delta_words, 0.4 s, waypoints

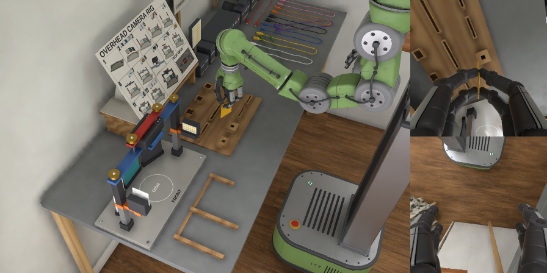R 678 1063 1388, 0 100 0, -96 0 26, 126, tips 18 -74 147, 18 74 147, -18 74 147, -18 -74 147. L 85 988 1081, 0 100 1, 65 0 -76, 0, tips 18 6 146, 18 -7 147, -18 -7 146, -18 7 146. Base. Camera 1133, 0 73 68, 100 0 0

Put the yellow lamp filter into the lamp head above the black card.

R right 0 tipaway 0m500500500r500500500 L left 74 up 87 near 91 cw 28t500486493i500520489m500520489r500482491 B500500500
